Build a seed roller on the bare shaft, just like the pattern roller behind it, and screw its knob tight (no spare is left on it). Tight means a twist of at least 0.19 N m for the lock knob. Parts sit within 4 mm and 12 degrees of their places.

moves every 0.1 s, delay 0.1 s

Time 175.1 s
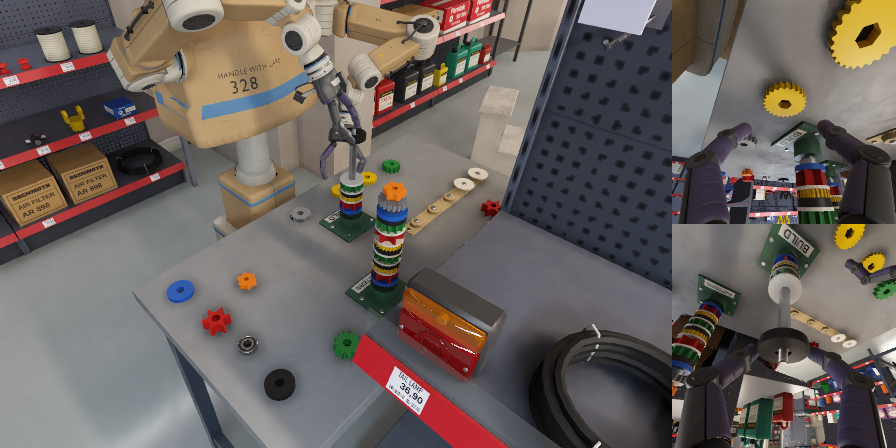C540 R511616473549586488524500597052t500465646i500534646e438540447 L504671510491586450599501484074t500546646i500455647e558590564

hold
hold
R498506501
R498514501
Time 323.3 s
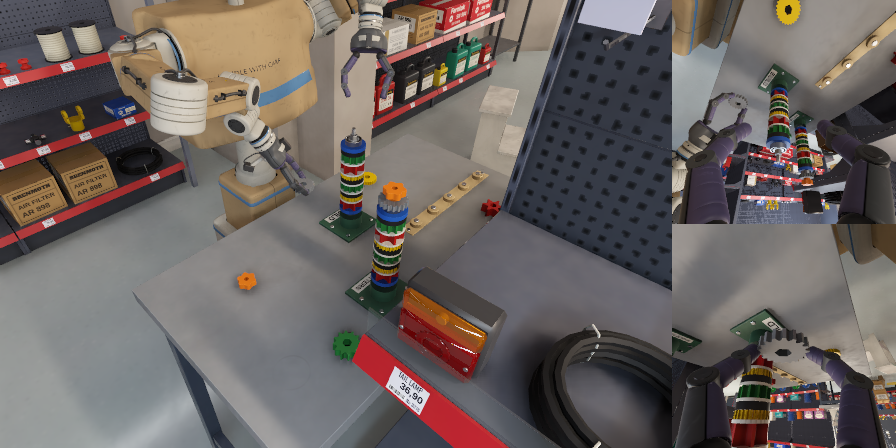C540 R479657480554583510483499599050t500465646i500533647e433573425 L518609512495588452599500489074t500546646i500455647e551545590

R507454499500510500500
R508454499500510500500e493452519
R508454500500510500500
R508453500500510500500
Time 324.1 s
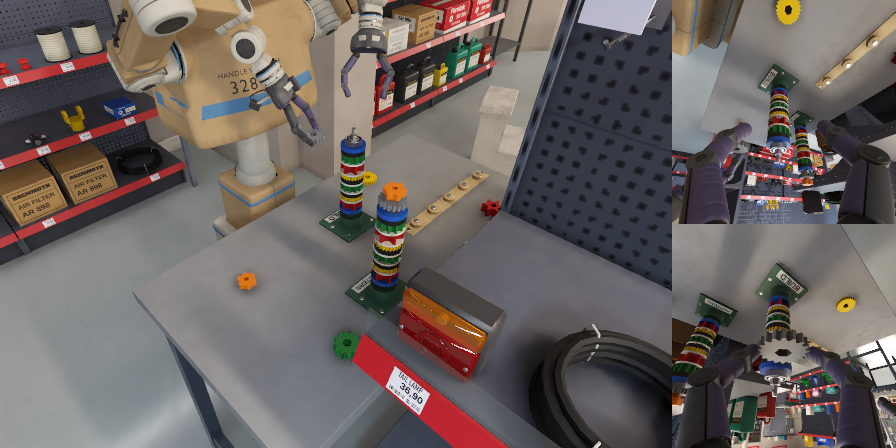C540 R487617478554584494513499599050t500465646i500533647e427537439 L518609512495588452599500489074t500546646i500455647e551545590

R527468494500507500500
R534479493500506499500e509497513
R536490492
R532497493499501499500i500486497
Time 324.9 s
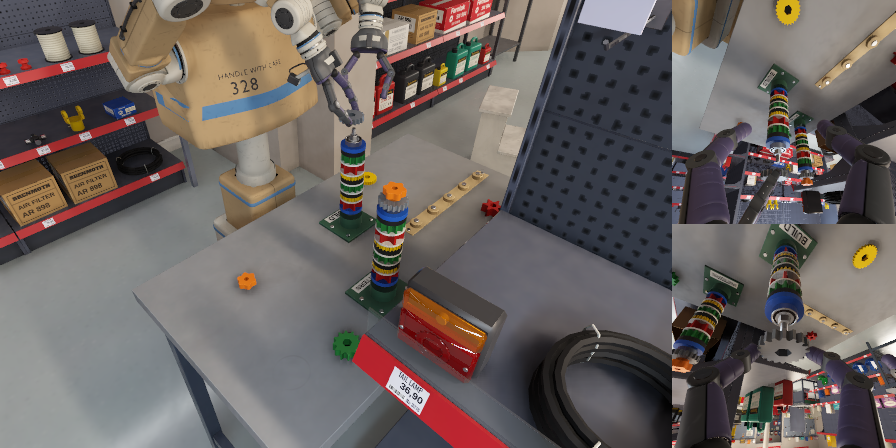C540 R509605473552584487524500597050t500465646i500533647e433535447 L519609512495588452599500489074t500546646i500455647e551545590

hold
hold
hold
hold
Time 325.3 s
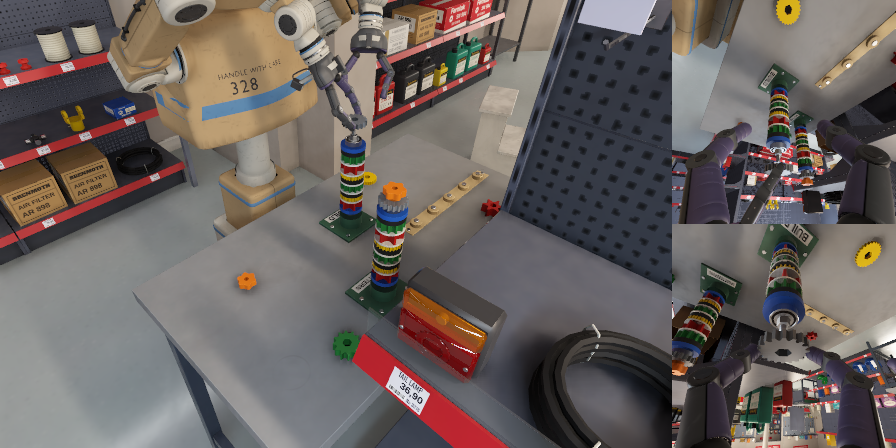C540 R510607473553584487524500597050t500465646i500533647e434537447 L518609512495588452599500489074t500546646i500455647e551545590

hold
R497499499
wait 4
R499500500
R499502500
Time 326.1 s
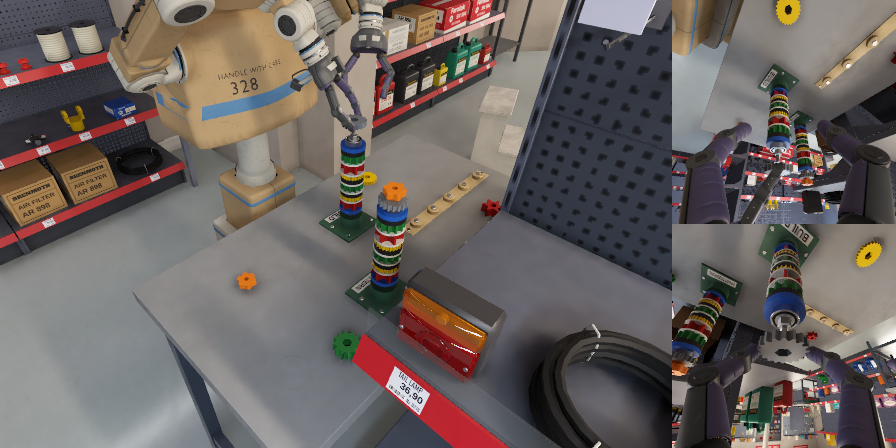C540 R510607473553584487524500597050t500465646i500533647e434537447 L518609512495588452599500489074t500546646i500455647e551545590

R498504500
R497504500
R497504500
R498504500
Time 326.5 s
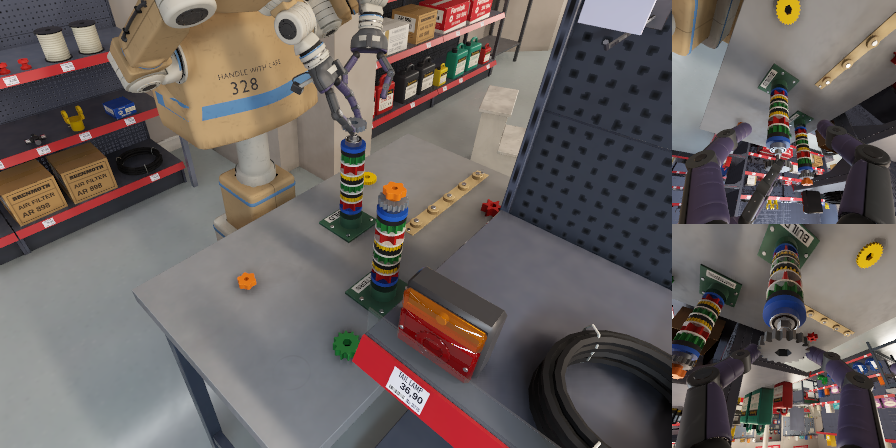C540 R510609473553584487524500597050t500465646i500533647e435538447 L518609512495588452599500489074t500546646i500455647e551545590

R498504500
R498504500
R498504500
R498504500
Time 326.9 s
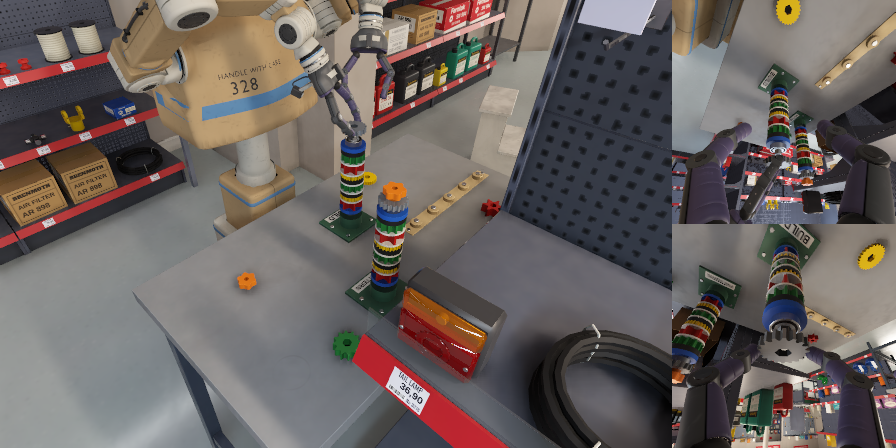C540 R510611473553584487524500597050t500465646i500533647e436539446 L518609512495588452599500489074t500546646i500455647e551545590

R498504500
R498504500
R498504500
R498504500
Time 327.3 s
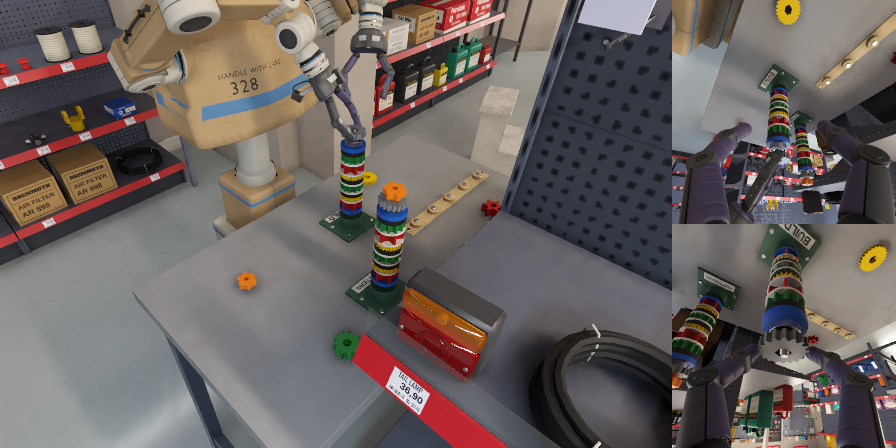C540 R510614473553584487524500597050t500465646i500533647e436540446 L518609512495588452599500489074t500546646i500455647e551545590

R498504500
R498504500t500508498i500488497
R498498500t500507499i500491499
hold
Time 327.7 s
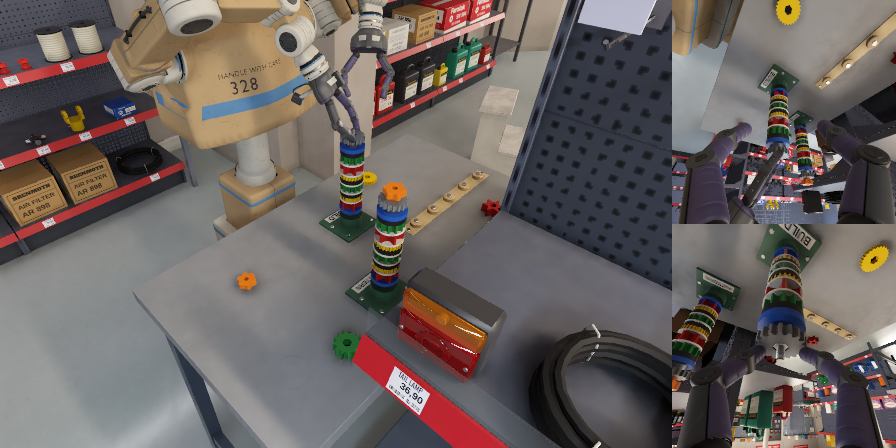C540 R510615473554583487524500597036t500471645i500525645e437541445 L518609512495588452599500489074t500546646i500455647e551545590

hold
hold
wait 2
R498497500t500505499i500492498
R497493500t500501500i500497499
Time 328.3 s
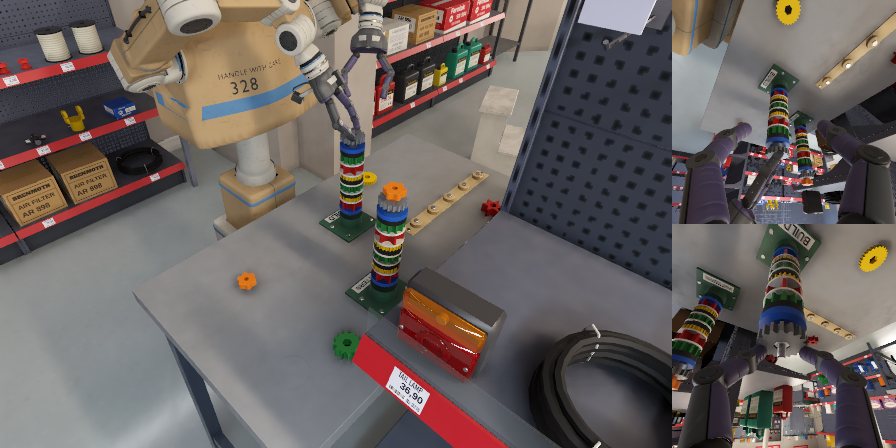C540 R510614473553584487524500597035t500473645i500525646e437541445 L518609512495588452599500489074t500546646i500455647e551545590

R493488500t500494500i500506500
R487486500t500491500i500511500
R482486500i500511501
R481488501
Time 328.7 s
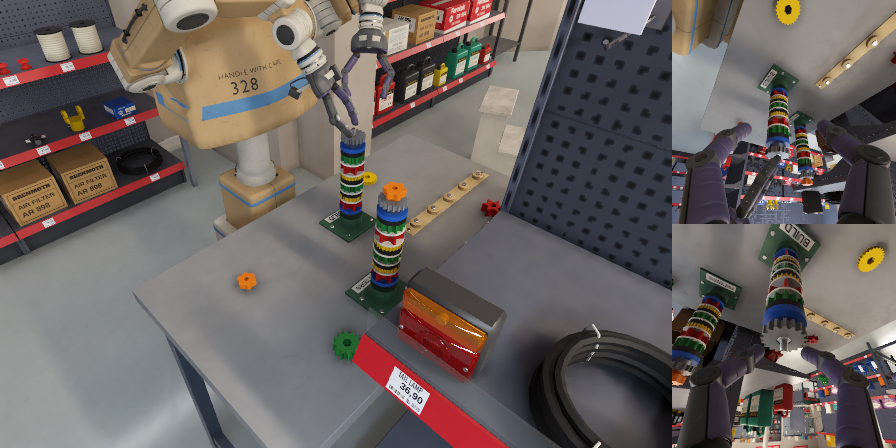C540 R509612473553584487524500597040t500470646i500527646e434539445 L519609512495588452599500489074t500546646i500455647e551545590

R481489500
R483490500
R488493500
hold
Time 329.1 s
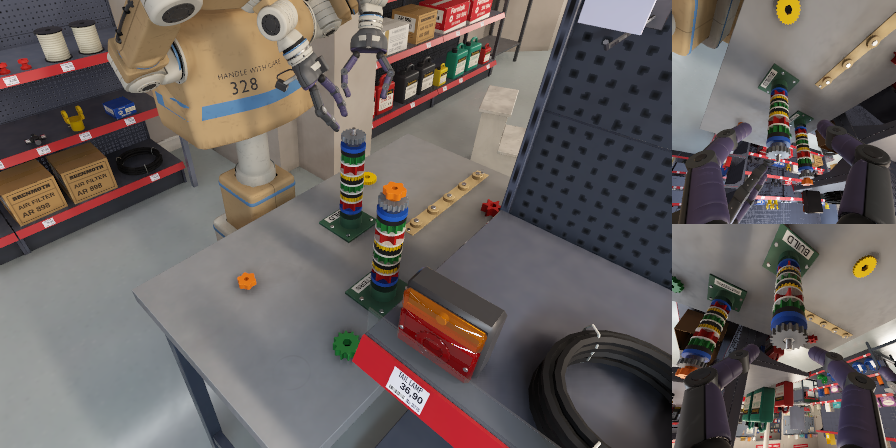C540 R502607473554583487524500597055t500464646i500536647e429535443 L518609512495588452599500489074t500546646i500455647e551545591

hold
hold
R495500495
R491501490
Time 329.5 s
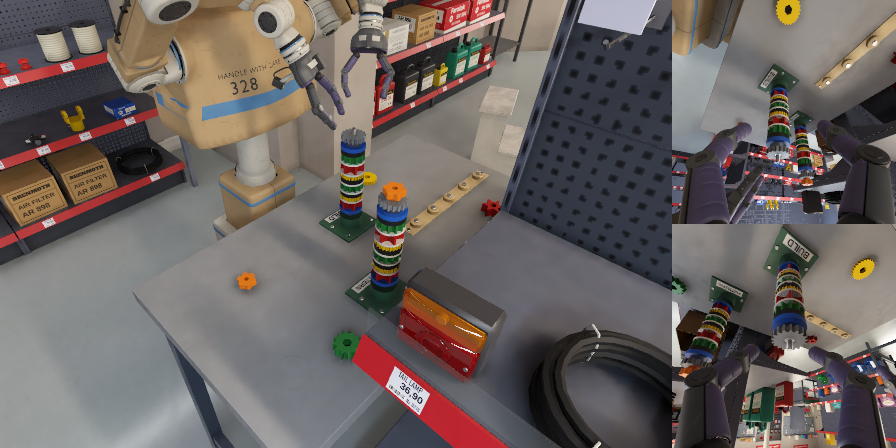C540 R500606473553584487524500597055t500464646i500536647e429535443 L518609512495588452599500489074t500546646i500455647e551545591

R487502486500498500500
R484503484499496501500
R483504483498492502500
R482505481497489503500
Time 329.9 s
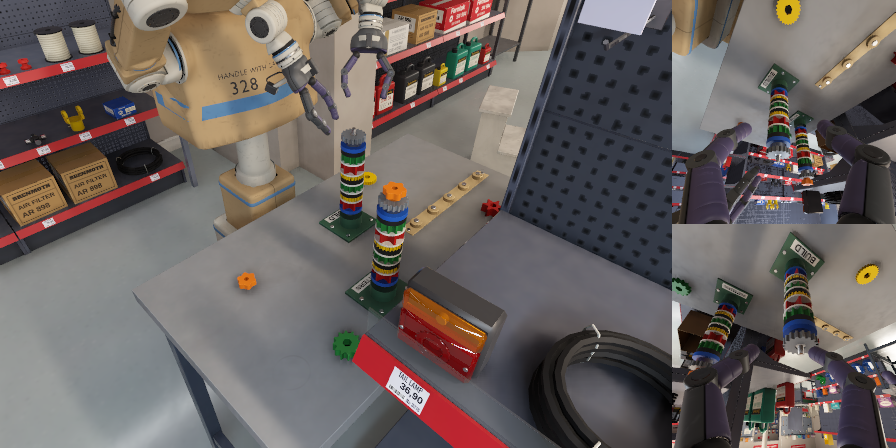C540 R496607468553584488521500598055t500464646i500536647e424537438 L518609512495588452599500489074t500546646i500455647e551545590

R482504480497487503500
R481504479497486503500e473510479
R481505479496484503500
R481505479495483504500
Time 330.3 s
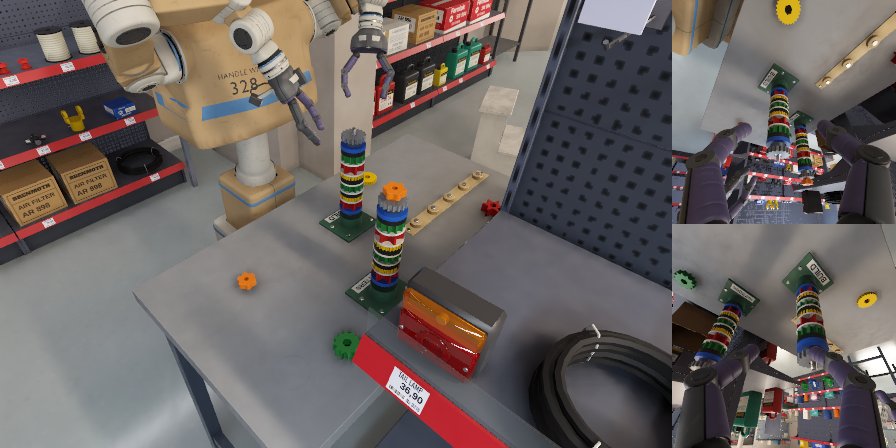C540 R489610460552585494503505600055t500464646i500536647e414541429 L518609512495588452599500489074t500546646i500455647e551545591

R482506480495483504500
R483508481496483504500
R484509482496482504500
R485510483495482504500
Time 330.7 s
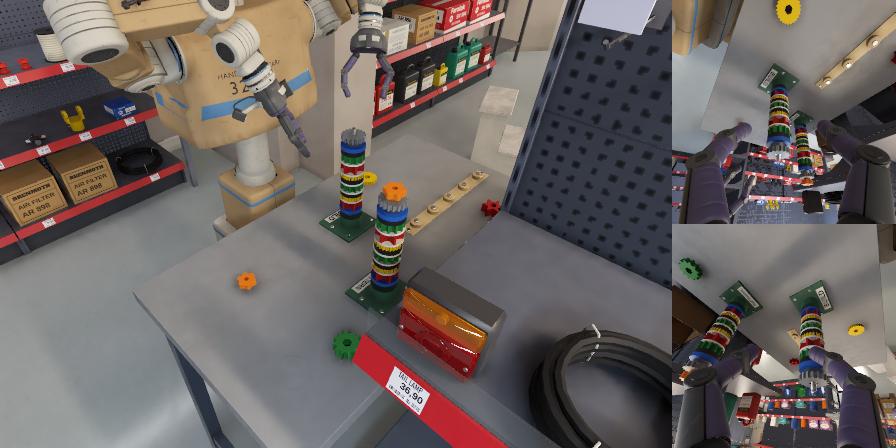C540 R483612452548587500482510598055t500464646i500536647e403546422 L518609512495588452599500489074t500546646i500455647e551545591

R485510485495482504500
R485511486495482504500
R487511487495482504500
R488512487495482504500
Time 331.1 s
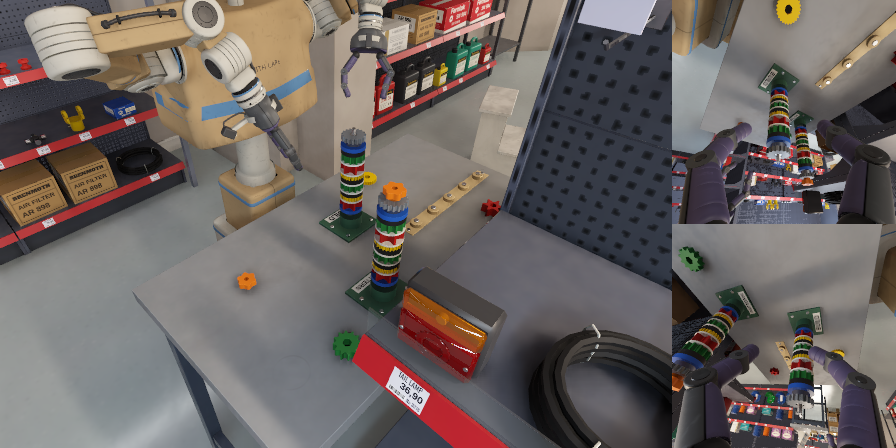C540 R476618445542591507454515587055t500464646i500536647e397551418 L518609512495588452599500489074t500546646i500455647e551545591

R488513488495483504500
R488514488495483504500
R488514489495482504500e499503499
R488514489495482504500
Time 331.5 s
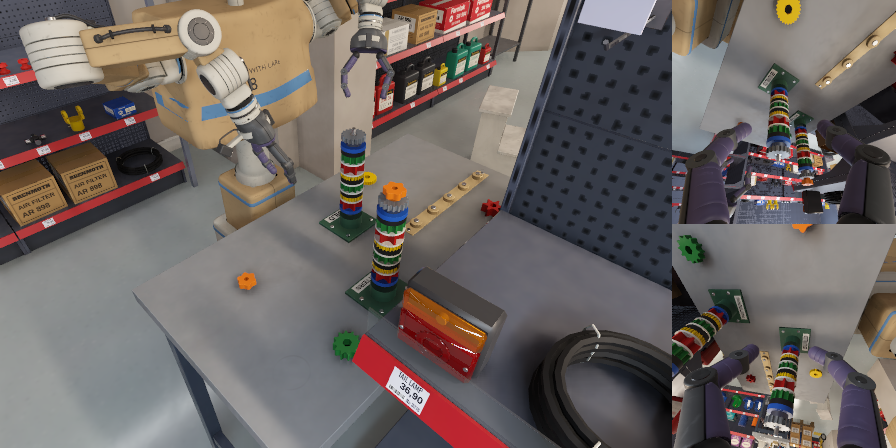C540 R471624439534593510433517572055t500464646i500536647e395554417 L518609512495588452599500489074t500546646i500455647e551545591

R488514489495482504500
R489514489496483504500
R489515490496483504500
R489516491495482504500
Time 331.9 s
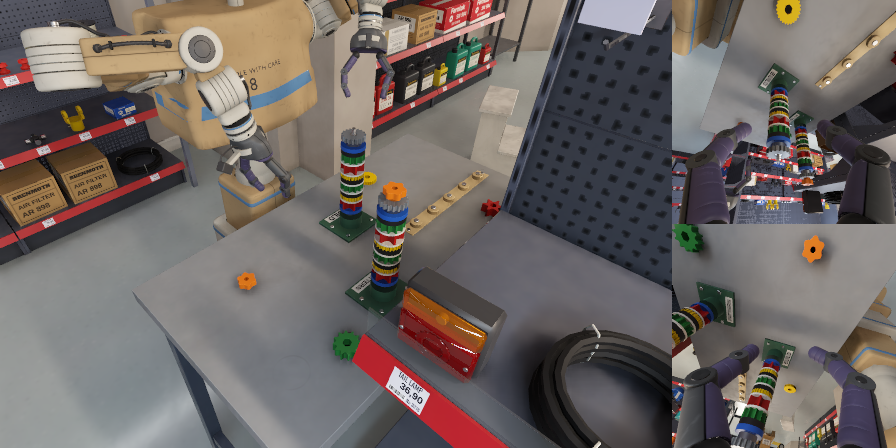C540 R466630435526596512416516551055t500464646i500536647e395556416 L518609512495588452599500489074t500546646i500455647e551545591

R489516490495482504500
R489516490495482504500
R489516490495482503500
R488517491495482503500
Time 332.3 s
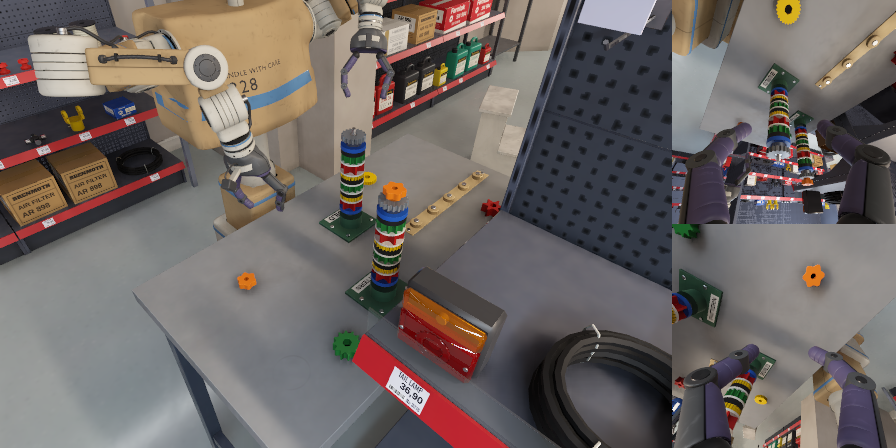C540 R462637430517598512405513527055t500464646i500536647e396558416 L518609512495588452599500489074t500546646i500455647e551545591

R488518490495483504500
R487519489495482504500e508502500
R487519489495482504500
R487519489495483503500
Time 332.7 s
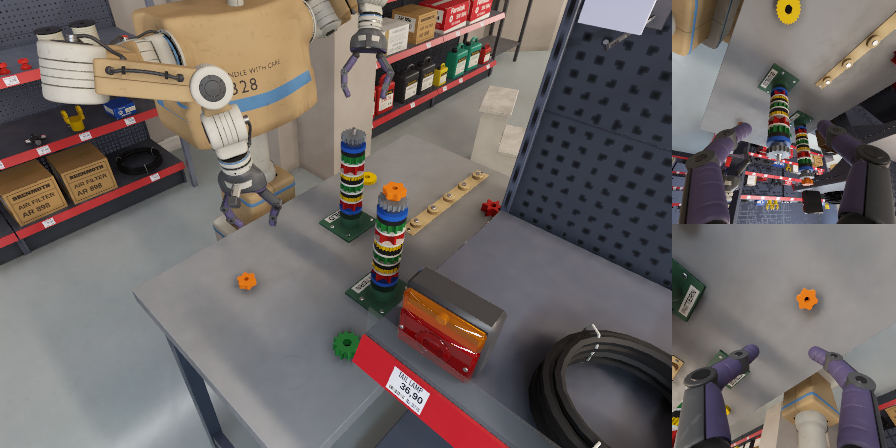C540 R457646426509599509400509501055t500464646i500536647e398559415 L518609512495588452599500489074t500546646i500455647e551545591

R487520490495484503500
R488520490496485503500
R490521491496486503500
R492521492496488503500
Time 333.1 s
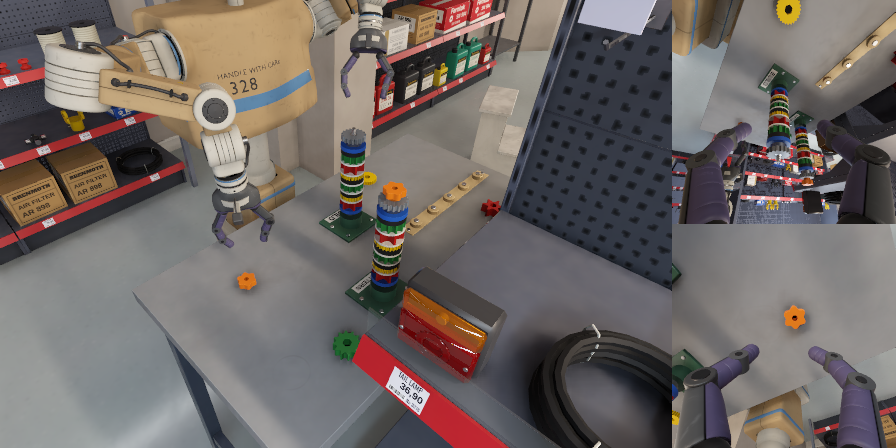C540 R451654421503600505403504477055t500464646i500536647e400562414 L518609512495588452599500489074t500546646i500455647e551545590

R494522495497491502500
R495522498498494501500
R497520499
R499517500
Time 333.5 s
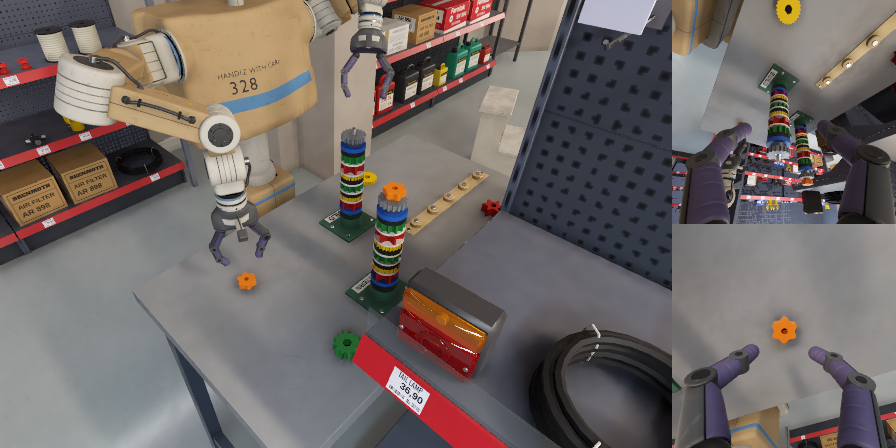C540 R449664418499600501407499464055t500464646i500536647e402567414 L518609512495588452599500489074t500546646i500455647e551545590

R499514501
R499510501
R499505501
hold
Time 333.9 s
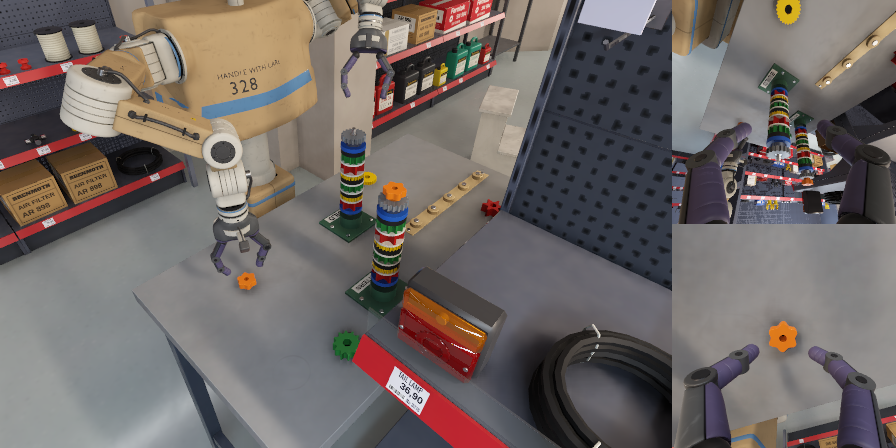C540 R449670418499600501407499463055t500464646i500536647e403571413 L518609512495588452599500489074t500546646i500455647e551545590

hold
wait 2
R500498501
R501498502
hold
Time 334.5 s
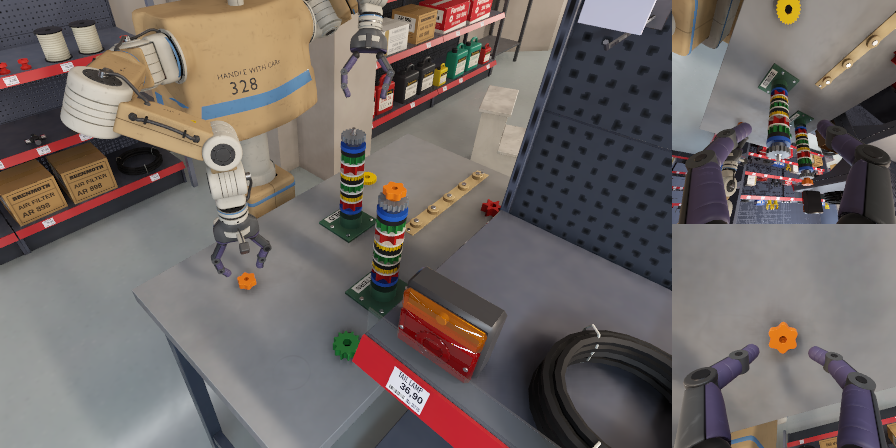C540 R449671418499600500407500463055t500464646i500536647e403571413 L518609512495588452599500489074t500546646i500455647e551545591

hold
hold
R499503501
R499507500
R499510500
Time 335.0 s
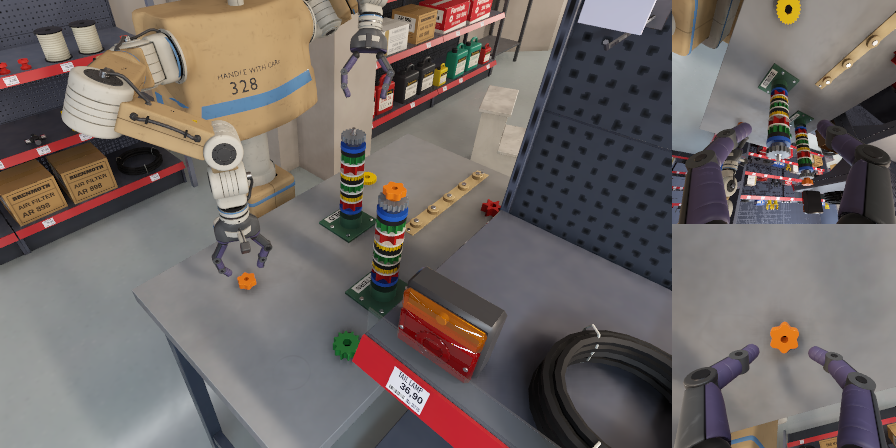C540 R449671418499600500407500463055t500464646i500536647e404571413 L518609512495588452599500489074t500546646i500455647e551545591

R499512500
R500512501
R499511501
R499508501
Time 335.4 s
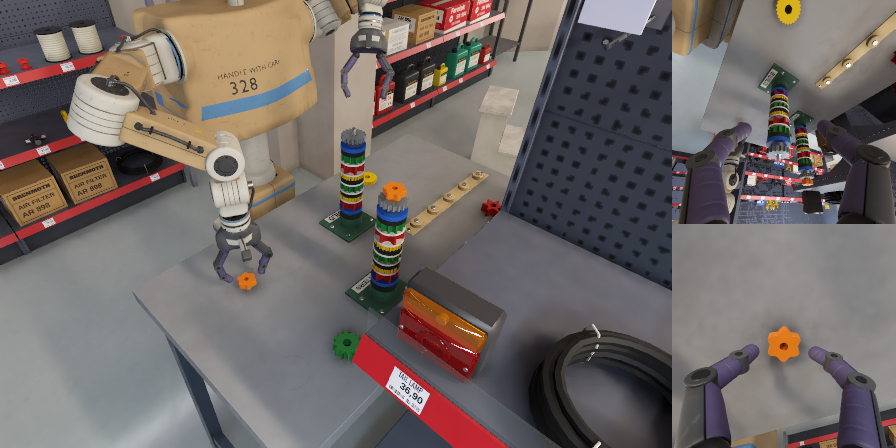C540 R449676418499600501407499463055t500464646i500536647e405575413 L518609512495588452599500489074t500546646i500455647e551545590

R499506501e500510499
R500504501
R500503500
hold
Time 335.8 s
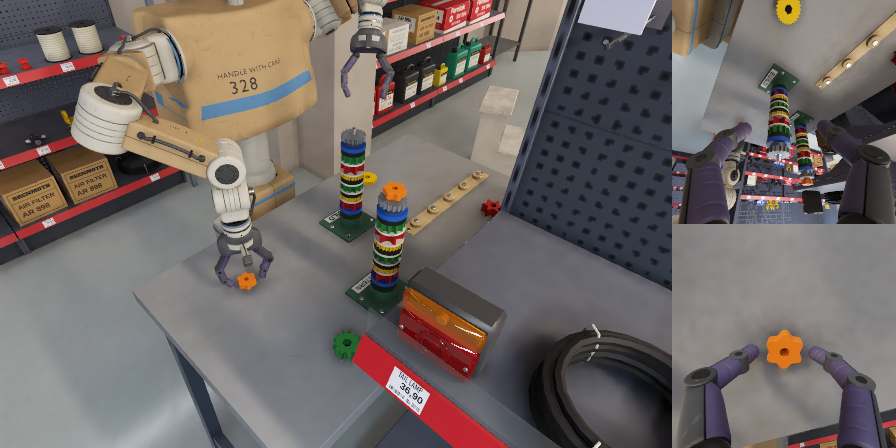C540 R449679418499600501407500463055t500464646i500536647e405578413 L518609512495588452599500489074t500546646i500455647e551545590

R499500501
hold
hold
hold
Rt500511501i500488500
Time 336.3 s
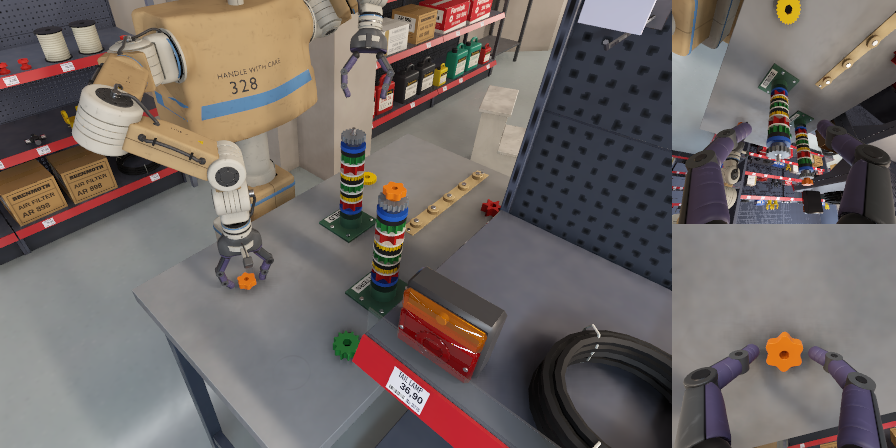C540 R449681418499600500407500463055t500464646i500536647e405578413 L518609512495588452599500489074t500546646i500455647e551545590

hold
Rt500512500i500488500
Rt500506500i500495500
Rt500505499i500493498
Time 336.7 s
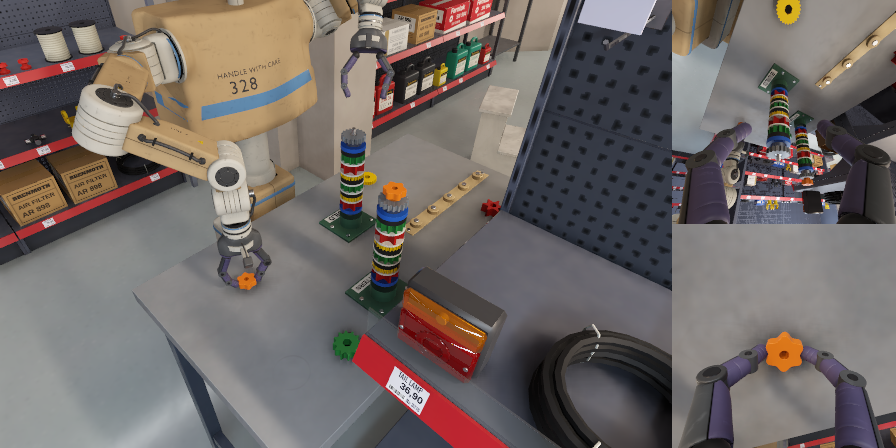C540 R449681418499600500407500463034t500475646i500526647e405578413 L518609512495588452599500489074t500546646i500455647e551545590

Rt500509497i500485495
Rt500513495i500479492
Ri500480493
Rt500514495i500479493
hold
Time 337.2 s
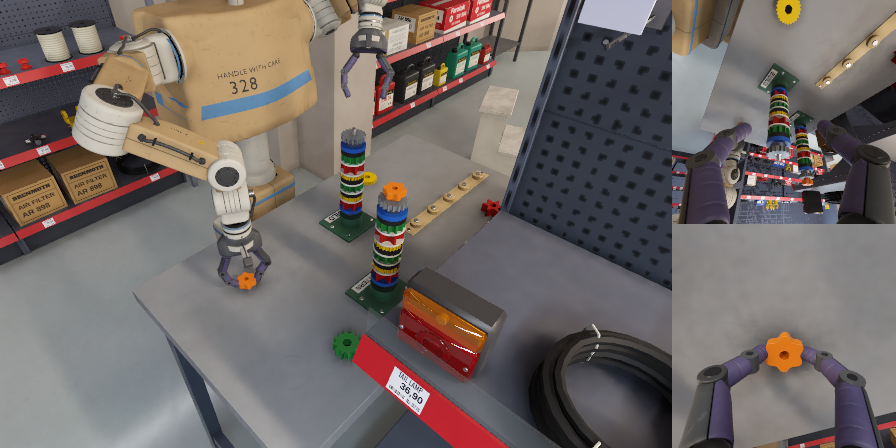C540 R449681418499600500407500463031t500476646i500524646e405578413 L518609512495588452599500489074t500546646i500455647e551545590

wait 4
R499496501
R499494501
R499489501
R500483500500499500500
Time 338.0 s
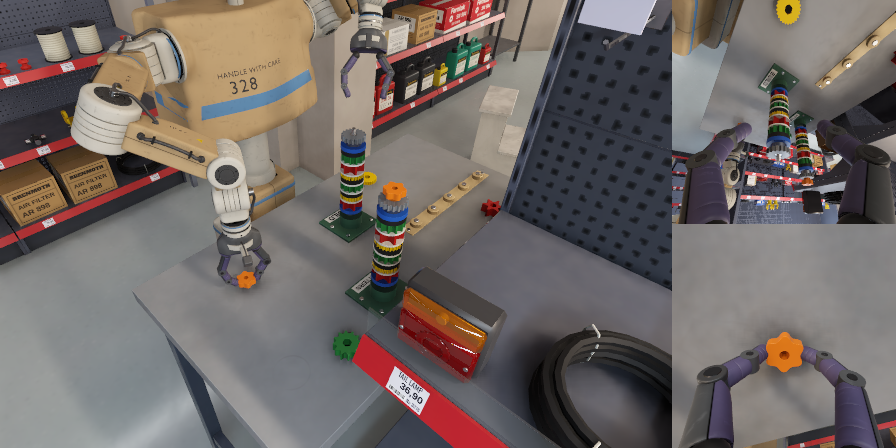C540 R449679418499600500407500463031t500476646i500524646e405578413 L518609512495588452599500489074t500546646i500455647e551545590

R501476501500498500500
R501472503500497500500
R505469506500492500500
R509466509500487501500
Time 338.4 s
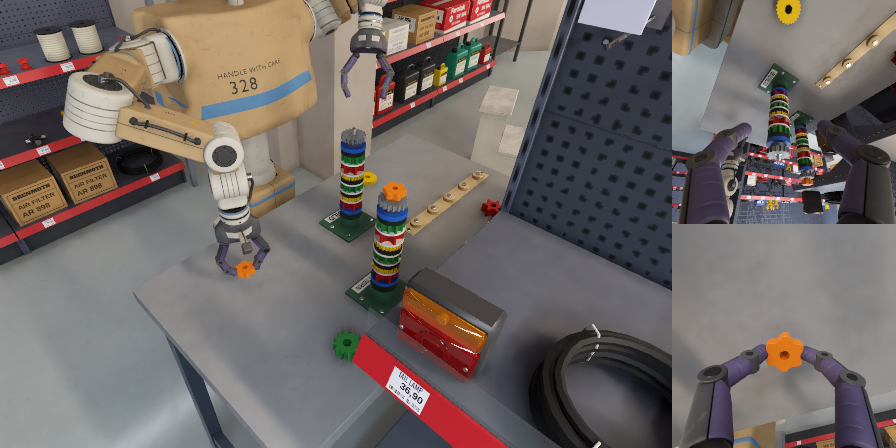C540 R449670418500600500408500460031t500476646i500524646e403573413 L518609512495588452599500489074t500546646i500455647e551545590

R514466512500484501500
R515469514500483500500
R516470515500483500500
R515472514500483500500
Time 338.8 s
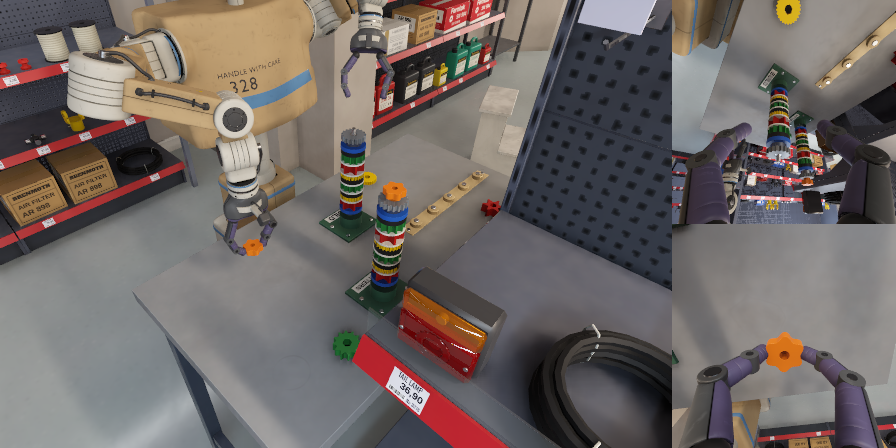C540 R455657423500600500420500440031t500476646i500524646e406565415 L518609512495588452599500489074t500546646i500455647e551545590

R514473513501483500500
R513475513501482500500
R513475513500482500500
R513475513500482500500
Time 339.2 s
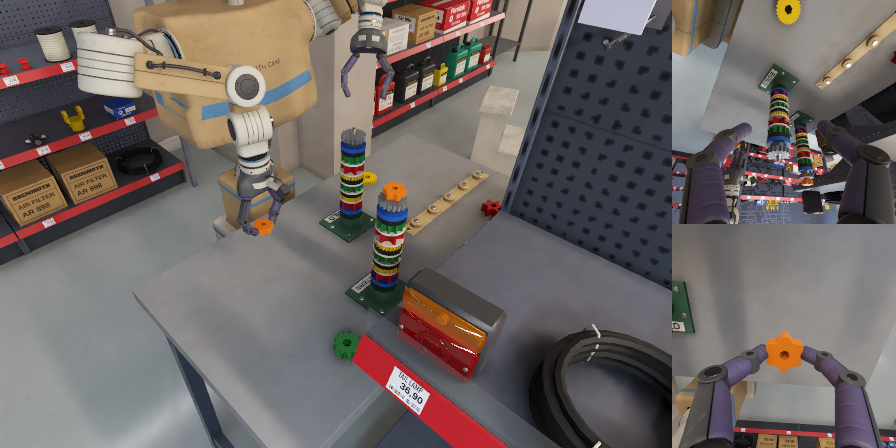C540 R461646428500600500437500422031t500476646i500524646e411558418 L518609512495588452599500489074t500546646i500455647e551545590

R513475512500483501500e513481514
R513475512500483500500e512477517
R512476512500483500500
R512475512500482500500e511480517
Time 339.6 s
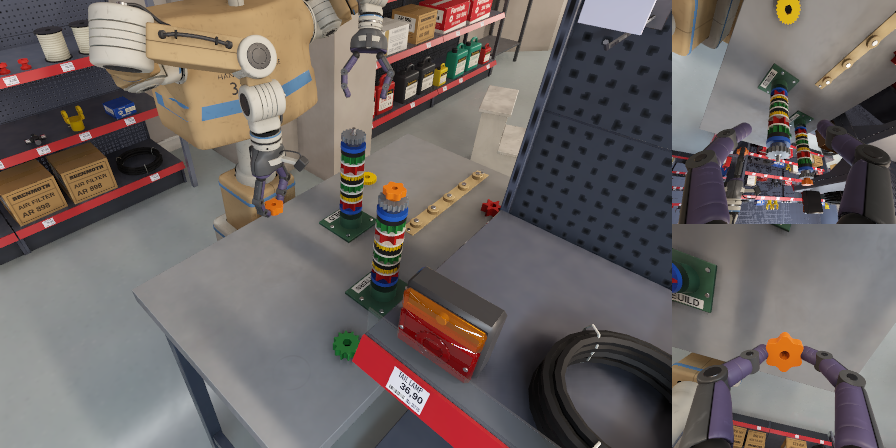C540 R467637433499600500458499409031t500476646i500524646e416550424 L518609512495588452599500489074t500546646i500455647e551545591

R513476512501482500500
R514475512501482500500
R514474513500483500500
R514472514500483500500
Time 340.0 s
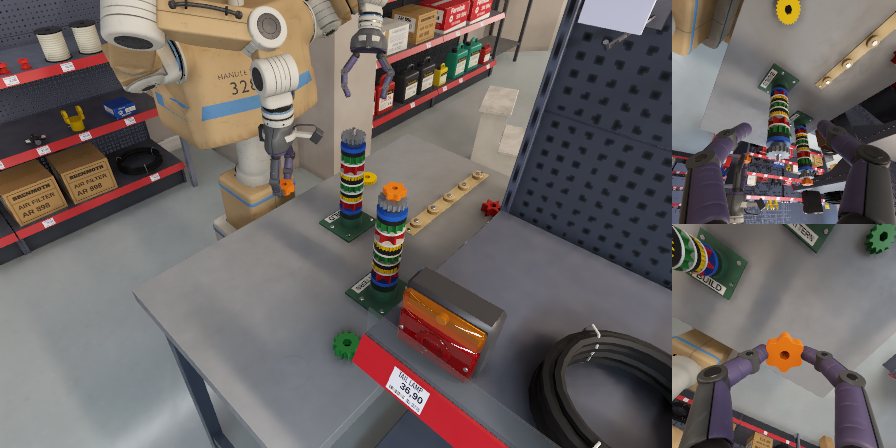C540 R473627437499600500483500401031t500476646i500524646e420542430 L518609512495588452599500489074t500546646i500455647e551545591

R514472515500483500500
R515471515500483500500e512482526
R515472514500485500500e510480529
R513473512500487500500
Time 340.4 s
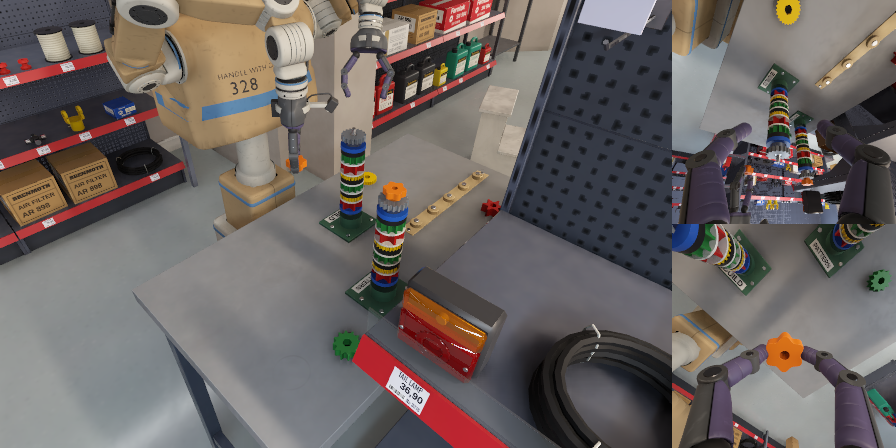C540 R480615443499600500507500400031t500476646i500524646e424535439 L518609512495588452599500489074t500546646i500455647e551545591

R511477510500491500500
R510480509500495499500
R507485507500498499500
R504489505
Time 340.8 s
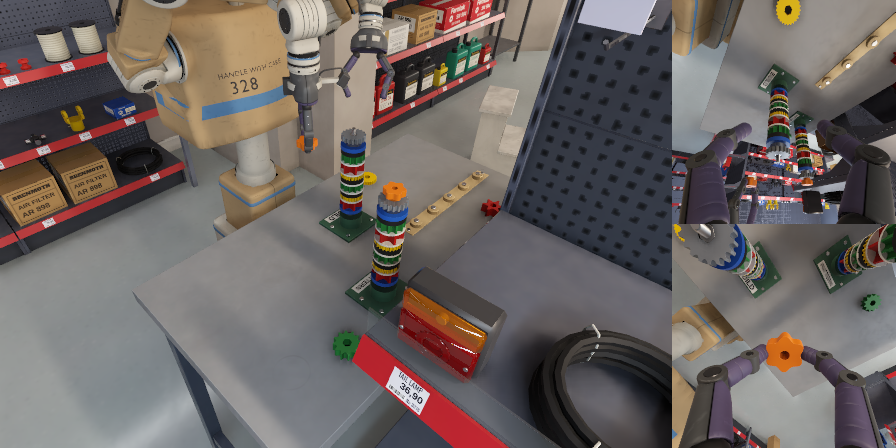C540 R485607447500600499518499402031t500476646i500524646e428530449 L518609512495588452599500489074t500546646i500455647e551545590

R501494503
hold
hold
R498499500
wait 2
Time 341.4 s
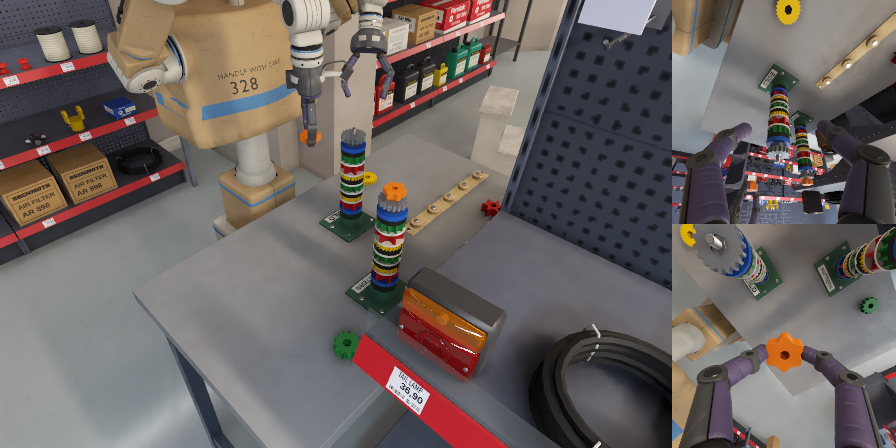C540 R486605448500600499518499402031t500476646i500524646e429529452 L518609512495588452599500489074t500546646i500455647e551545590

R497499500
R497499499
R497499499
hold
hold
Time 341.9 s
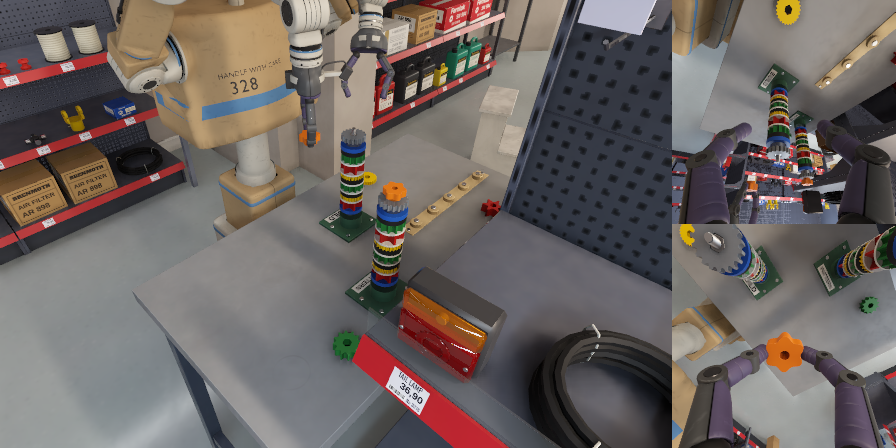C540 R486605448500600499518499402031t500476646i500524646e429529451 L518609512495588452599500489074t500546646i500455647e551545590

hold
B500504500
B500514500
B500529500
B500542500
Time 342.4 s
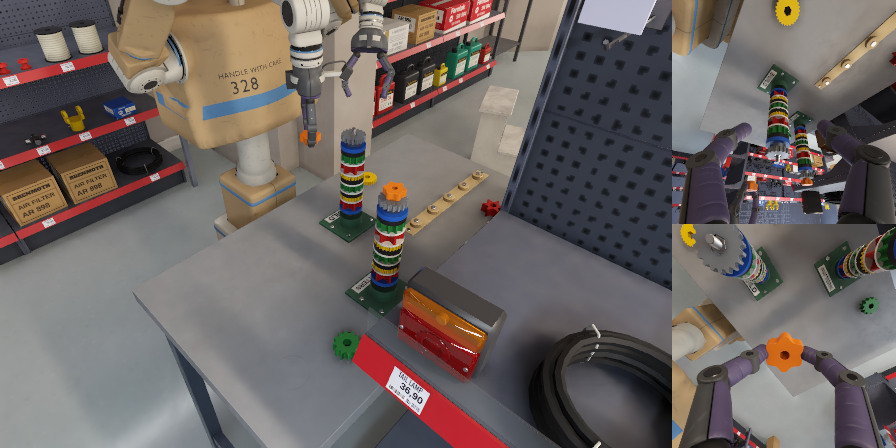C540 R487605449500600500518500402031t500476646i500524646e430529453 L519609513495588453599500489074t500546646i500455647e553545592

B500552500
B500553500
B500550500
B500542500
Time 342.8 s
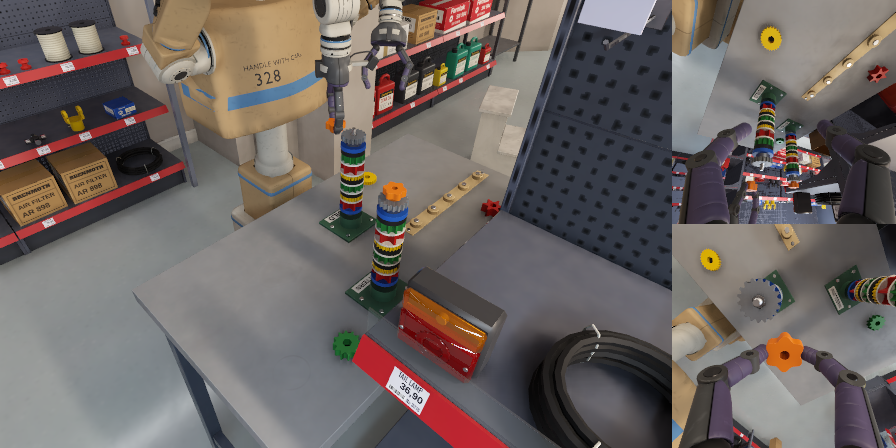C540 R501605464500600499518499402031t500476646i500524646e444529467 L534609528494588452599501490074t500546646i500455647e566545606

B500529500
B500515500
hold
hold
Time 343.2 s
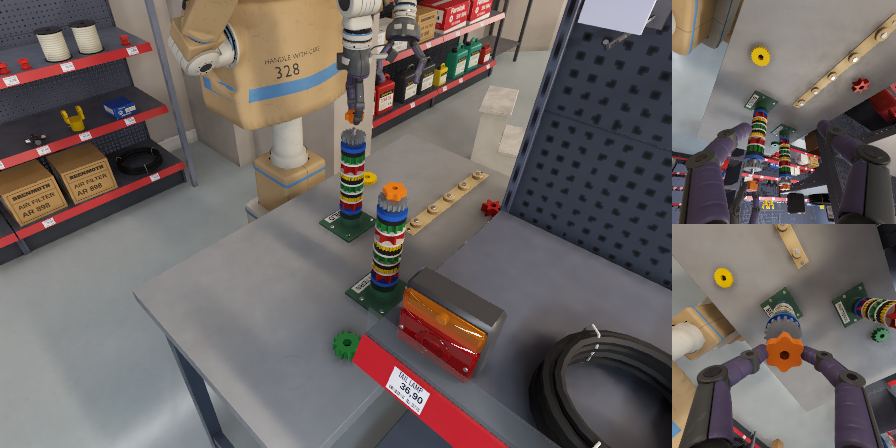C540 R510605473499600499518499402031t500476646i500524646e452529475 L543609537494588452599501489074t500546646i500455647e575544614

hold
hold
hold
hold
